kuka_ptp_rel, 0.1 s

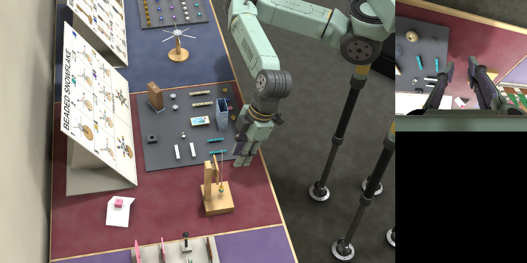R joints 33 99 -84 127 -97 86 -97, 625 218 58, 30 9 -95, -20 98 3, 30. Torso joints 616. Base. Camera 878 1019 1110, -11 -65 -75, -98 17 0

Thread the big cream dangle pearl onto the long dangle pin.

PTP_REL {A1 2.51, A2 -0.65, A3 0.33, A4 0.08, A5 2.92, A6 1.12, A7 -0.61}
